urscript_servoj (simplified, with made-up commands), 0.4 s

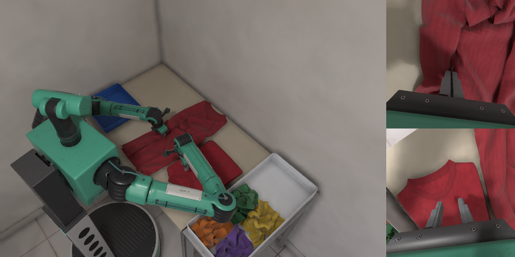R joints 73 62 -87 130 -104 86 -86, 426 -260 131, 0 0 -100, 43 90 0, 34. L joints 49 20 -69 99 42 -93 58, 556 24 28, 21 -3 -98, -17 -98 0, 3. Torso joints 692. Base. Camera -203 -844 1543, 47 39 -79, 64 -77 0
right: servoj([1.2742, 1.0805, -1.5173, 2.2642, -1.8124, 1.4996, -1.5087])
right: rq_move(177)
left: servoj([0.8604, 0.3517, -1.2122, 1.7348, 0.7393, -1.6157, 1.0135])
left: rq_move(249)
set_torso([0.692])
set_base([0.000, 0.000, 0.0000])

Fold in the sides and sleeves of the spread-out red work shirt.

left: servoj([0.8546, 0.3676, -1.2093, 1.7332, 0.7397, -1.6023, 1.0000])
left: rq_move(251)
set_base([0.000, 0.000, -0.0002])
